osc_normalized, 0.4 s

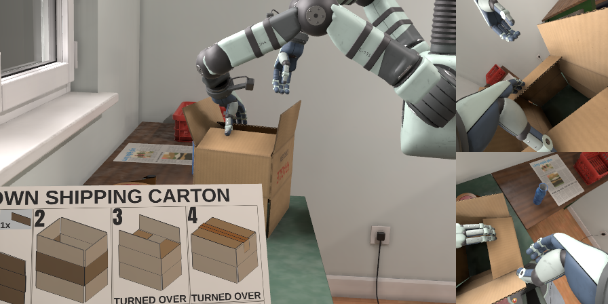R 435 -49 1075, -9 65 -76, 39 -68 -62, 30, tips 13 18 104, 18 60 105, 3 60 105, -10 61 102. L 517 87 969, -14 -1 -99, 4 100 -1, 81, tips 13 31 89, 18 -110 89, 3 -111 90, -10 -111 87. Base. Camera 172 1653 1274, 22 -95 -22, -97 -23 4

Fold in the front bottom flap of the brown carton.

[-0.092, 0.085, -0.006, -0.313, -0.280, 0.427, 0.26, 0.000, 0.000, 0.000, 0.000, 0.000, 0.000, 0.000, 0.000, 0.000, 0.000, 0.000, 0.000, 0.000, 0.000, 0.000, 0.000, 0.000, 0.000, -1.00, 0.000, 0.000, 0.000, 0.000, 0.000, 0.000, -0.002, 0.002, 0.006, 0.000, 0.000, 0.000, 0.000, 0.000, 0.000]
